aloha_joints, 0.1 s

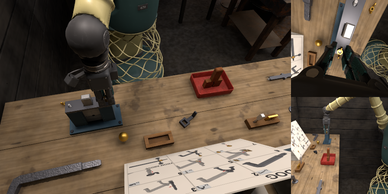R joints 148 -12 -30 100 29 -59 67, 723 -377 143, 0 -1 -100, -97 24 0, 26. Torso joints 432. Base. Camera 1058 -406 629, -48 25 -84, 43 90 1
[2.579, -0.206, -0.518, 1.749, 0.499, -1.023, 1.175, 0.23, 0.432, 0.000, 0.000, 0.000]

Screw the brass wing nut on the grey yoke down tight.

[2.582, -0.203, -0.514, 1.750, 0.493, -1.021, 1.162, 0.23, 0.432, 0.000, 0.000, 0.000]
